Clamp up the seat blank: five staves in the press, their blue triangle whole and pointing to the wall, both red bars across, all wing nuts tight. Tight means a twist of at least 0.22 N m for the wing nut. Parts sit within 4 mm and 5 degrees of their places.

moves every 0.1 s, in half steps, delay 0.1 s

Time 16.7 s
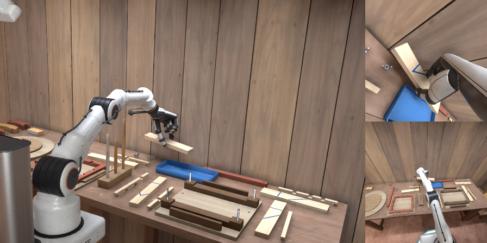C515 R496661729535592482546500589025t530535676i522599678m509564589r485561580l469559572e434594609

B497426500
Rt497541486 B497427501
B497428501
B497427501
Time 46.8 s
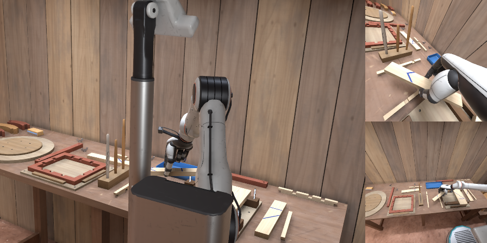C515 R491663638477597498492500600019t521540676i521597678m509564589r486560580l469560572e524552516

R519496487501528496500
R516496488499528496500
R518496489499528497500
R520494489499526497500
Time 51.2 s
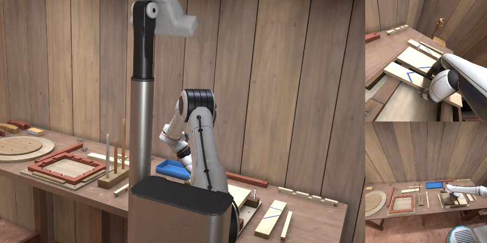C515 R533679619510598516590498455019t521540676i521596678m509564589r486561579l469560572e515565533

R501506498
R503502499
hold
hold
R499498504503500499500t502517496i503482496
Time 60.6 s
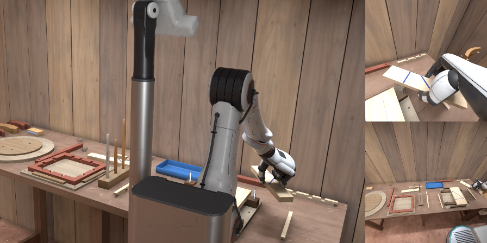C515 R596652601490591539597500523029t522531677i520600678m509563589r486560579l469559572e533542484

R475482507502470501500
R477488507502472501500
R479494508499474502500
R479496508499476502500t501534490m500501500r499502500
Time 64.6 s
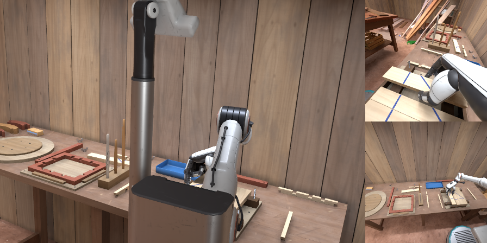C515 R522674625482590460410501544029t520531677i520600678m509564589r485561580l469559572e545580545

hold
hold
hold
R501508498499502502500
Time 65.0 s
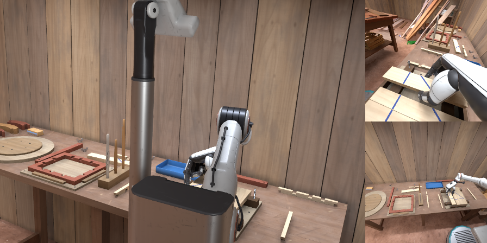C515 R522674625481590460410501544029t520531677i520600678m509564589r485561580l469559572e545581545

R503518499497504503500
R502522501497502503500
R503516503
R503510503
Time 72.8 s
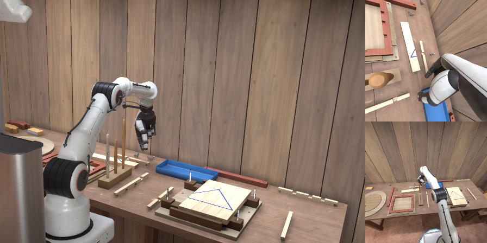C515 R455662709519592467473538589034t521528677i521605678m509561605r486557594l470556585e432577601

B504568499
B504566499
B503562500
B503560500
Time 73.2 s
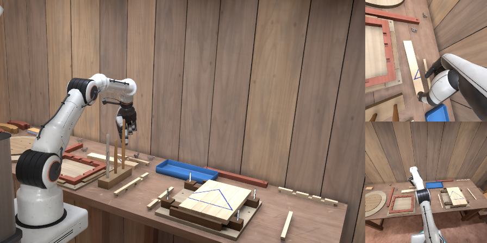C515 R429662722519592467473538589034t521528677i521605678m509561605r486557594l470556585e406577615

B503555500
B503552500
B502547499
B502544499
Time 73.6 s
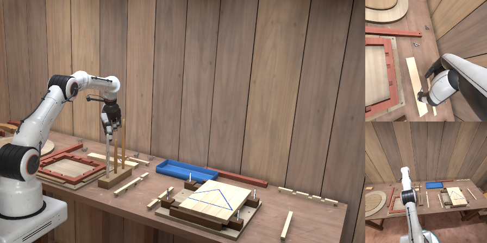C515 R407662733519592466473538589034t521528677i521605678m509561605r486557594l470556585e384577626

B502538500
B502534500
B502529500
B501523500
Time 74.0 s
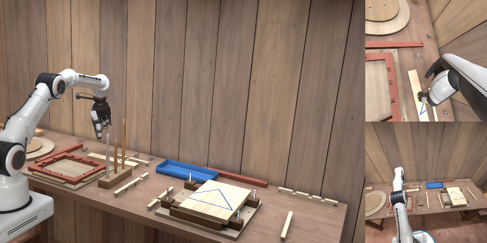C515 R391662741519592466473538589034t521528677i521605678m509561605r486557594l470556585e366577636

B501518500
B501513500
B500507500
hold
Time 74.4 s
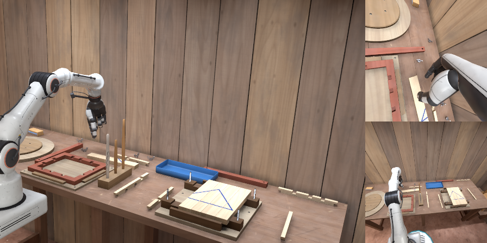C515 R386662744519592466473538589034t521528677i521605678m509561605r486557594l470556585e361577638

hold
hold
hold
R514504490504508495500
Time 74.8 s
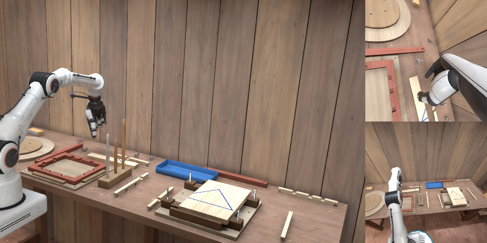C515 R386662744519592467473538589034t521528677i521605678m509561605r486557594l470556585e360577638

R529512480510518488500
R539514475514524483500
R539516476516526482500
R536516478516526482500
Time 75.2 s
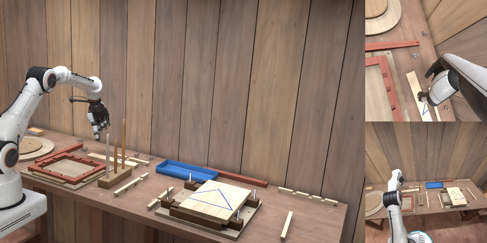C515 R394666740524593471492532595034t521528677i521605678m509561605r486557594l470556585e359569631

R535514475516526482500
R535514475516526482500
R534514477518526483500
R536516478518526483500
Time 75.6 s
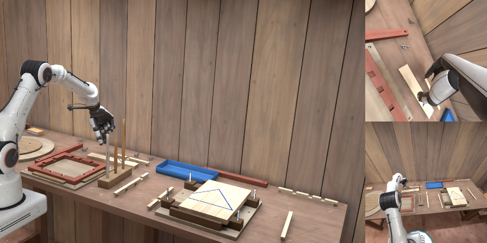C515 R402670736529593477515519597034t521528677i521605678m509561605r486557594l470556585e357563625

R534516477517526484500
R534520477517526484500
R534522477517522484500
R531532482512516489500
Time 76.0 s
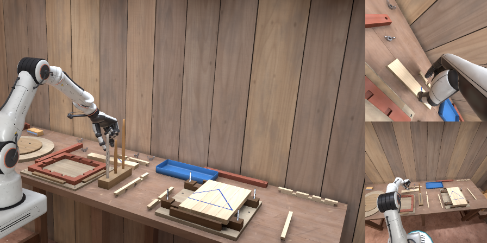C515 R410674732535592483535504594034t521528677i521605678m509561605r486557594l470556585e356560623

R525542487506508494500
R515532492
R506510495501502498500
hold
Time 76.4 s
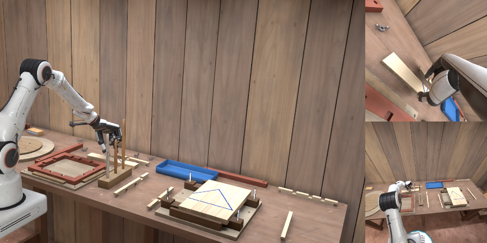C515 R414680730536592484539501592034t521528677i521605678m509561605r486557594l470556585e357562624

hold
hold
hold
R503516499
R503536499501500498500
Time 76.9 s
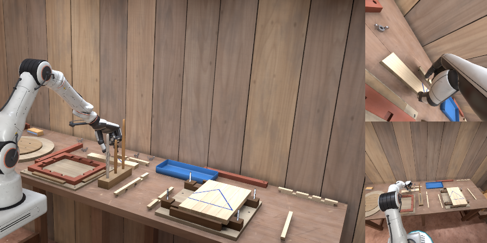C515 R414680730536592484539501592034t521528677i521605678m509561605r486557594l470556585e357562625

R503542499
R501536498
R501528496
R501522496
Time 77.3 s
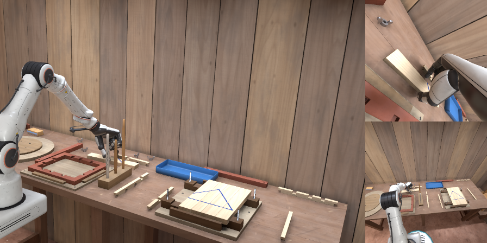C515 R414689730537592484539500592034t521528677i521605678m509561605r486557594l470556585e359566629

R501510498
R501502498
hold
hold
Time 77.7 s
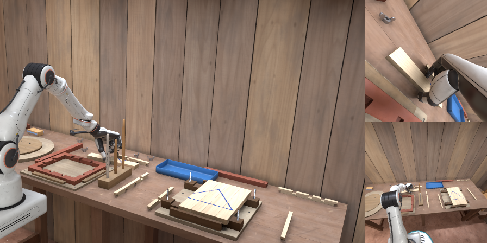C515 R414691730537591484539500592034t521528677i521605678m509561605r486557594l470556585e359567629

Rt500506500i500494500
hold
Ri500493500
Rt501505500i500492500
Rt501500500i500492500
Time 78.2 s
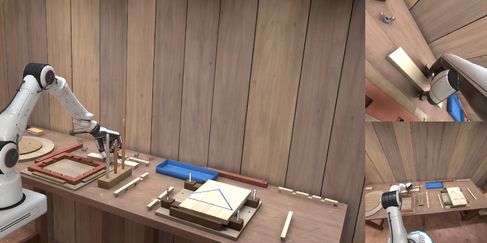C515 R414691730537591485539500592027t520532677i521600679m509561605r486557594l470556585e359567629

Ri501492499
Rt501502500i501495499
R499494496t502516497i503484496m500500498r500500498l500500498
R499482496t503528493i504474492m500500495r500500496l501500496
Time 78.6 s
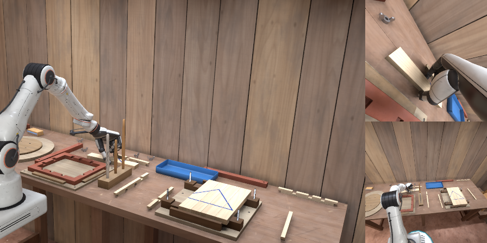C515 R414691730537591485539500592025t521533677i521597679m509561605r486557594l470556585e359567629

R501462498t503531492i504471491r500500496
R501440498t502532491i504469490m500500495r500500496l501501496
R499432497t502533490i504467489m500500496r500500496l501501496
R499438497m500500496r500500496
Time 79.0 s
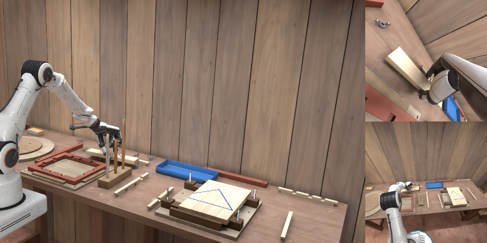C515 R414680730537591485539500592023t521535677i522595678m509562598r486557588l470557579e357562625

R499458497t503533490m500500496r500501496l500501497
Rm500500496r500501496l500501497
R501494498m500500496r500501496l500501497
Rm500500496r499501496l500501497
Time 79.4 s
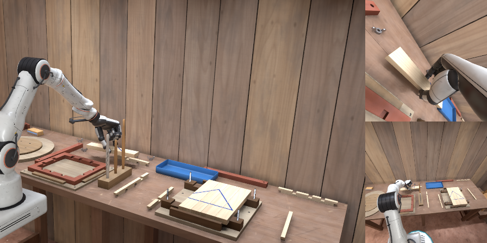C515 R414675730537592484539500592022t521535677i521596678m509562593r486558583l470558575e357561623

hold
Rm500502498r499502498l500501498
R505496497
R528494490500506500500
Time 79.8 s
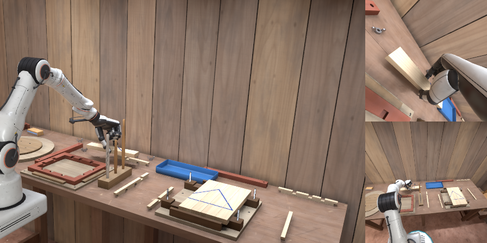C515 R414675730537591484539500592023t521535677i521596678m509563590r486559580l469559573e357560623

R557490480499514502500m500501499r500502499
R582486473499520502500
R597484470497526501500
R604484469497528501500
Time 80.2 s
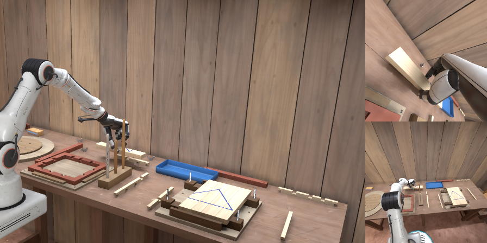C515 R431673725533592478552502586024t521535677i521596678m509564589r486561580l469559572e362563623

R608484471497528501500
R605482472497528501500
R605482472496532499500
R599484470496532499500
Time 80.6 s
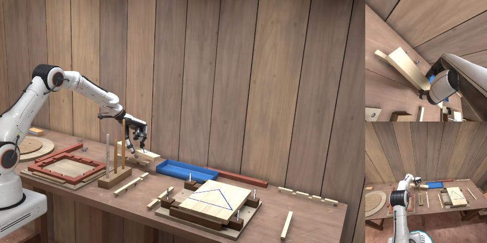C515 R451670719526592470567505574024t521535677i521596678m509564589r486561580l469559572e370567625

R602484467496532501500
R602484463497532501500
R604484457498534499500
R596482448498532499500
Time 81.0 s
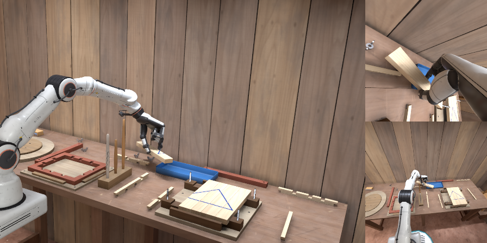C515 R473668712515592463584508554024t521535677i521596678m509564589r486561580l469559572e381578630

R593478437497534501500
R584478426497534501500
R572480418497534501500
R557480411497534501500
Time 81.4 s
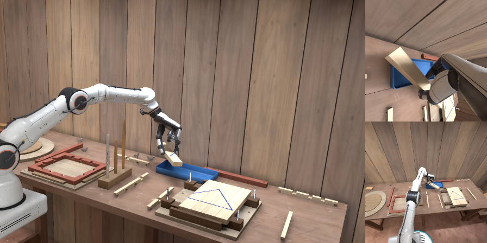C515 R494663695501591459596511527024t521535677i521596678m509564589r486561580l469559572e394592630

R552480401497534503500
R542484398497532503500
R535486396497532503500t502533490
R528484398497532503500
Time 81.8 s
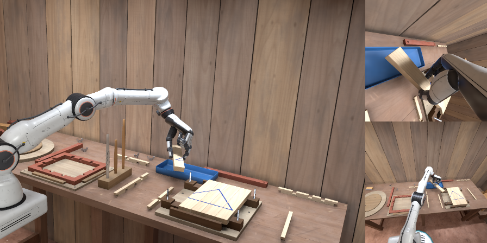C515 R503661676490591460599514505024t521535677i521596678m509564589r486561580l469559572e400595626

R528482396497532503500
R529484392499532504500
R528490389499530504500
R524498390497528503500
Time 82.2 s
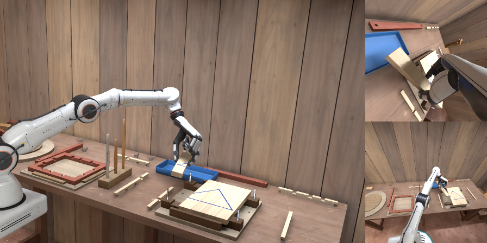C515 R511658650476590465596517478024t521535677i521596678m509564589r486561580l469559572e408595616

R523510394497528503500
R521534406499526504500
R516554423499522504500
R509562452497514501500
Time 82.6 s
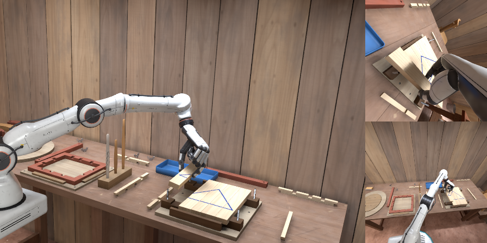C515 R515663632468590470590519461024t521535677i521596678m509564589r486561580l469559572e413596610

R502558480498508499500
R499532497
R496508499
hold
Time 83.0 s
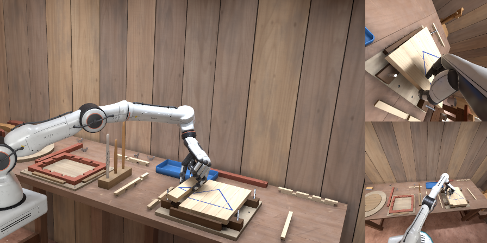C515 R516673627466589471588520456024t521535677i521596678m509564589r486561580l469559572e416601608

hold
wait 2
R496496501
hold
R496496501
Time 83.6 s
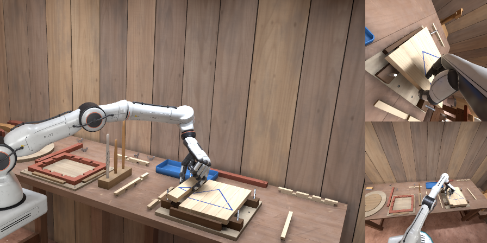C515 R516673627466589471588519456024t521535677i521596678m509564589r486561580l469559572e415600608

hold
hold
hold
R485500502
R476506503
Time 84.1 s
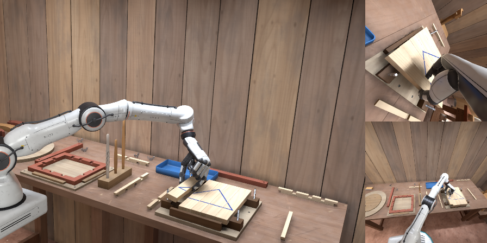C515 R516673628466589471588519456024t521535677i521596678m509564589r486561580l469559572e415600608

R480512502
R494516500t501533490
R501512504
R501504509503500499500
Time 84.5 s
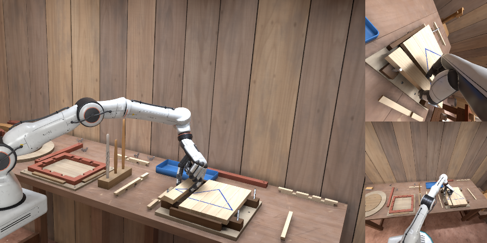C515 R513676628466589471588519456024t521535677i521596678m509564589r486561580l469559572e413596609

R501502504505500497500
R498506499507500498500
R498504499505500497500
hold
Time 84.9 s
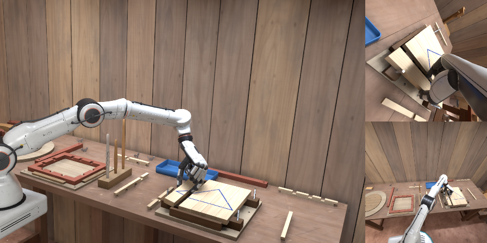C515 R514678630467591474588519457024t520535677i521595678m509564589r486561580l469559572e413595608

hold
hold
R489500501t501525494i504475493
R484498503t500508498i501491498
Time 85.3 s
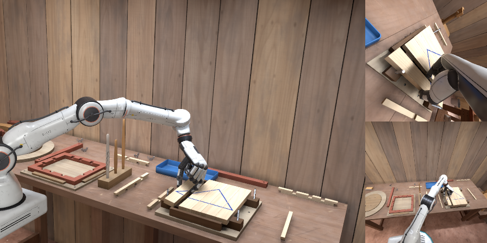C515 R514678630468591474588518456024t520535677i521596678m509564589r486561580l469559572e412594608

R487498502t500499500i500499500
R487498502500500500500t500497500i500499500
R487496502496500492500t500496500i501499499
R489494503492500485500t500496500i501499499
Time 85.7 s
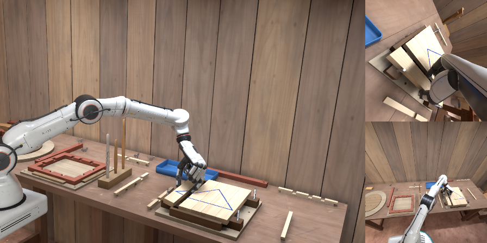C515 R512678630468591474588518457026t520535676i520601679m509564589r486561580l469559572e412592608

R486490504488500477500t500494500i501502499m500499503r500499502l500499502
R486488506486500472500t501493500i501505499m500499508r500500505
R486488504484500470500t501495500i501505499m500499508r500498505l501497507
R491490503484500472500m500500509r500495506l501498504
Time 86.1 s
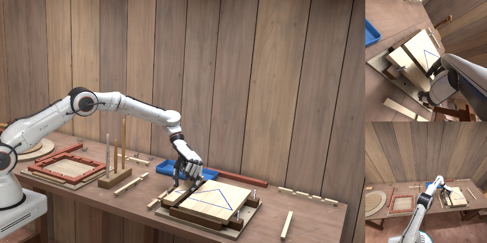C515 R511677630483593467590501456034t520529676i521605678m509563592r486560582l469558574e406584610

R498494499486500477500i500501500m499499508r500496506l502497505
R506496495490500484500i499499500m499499507r500498505l501498504
R516498488
R524500484m500500502r500500503l500500503
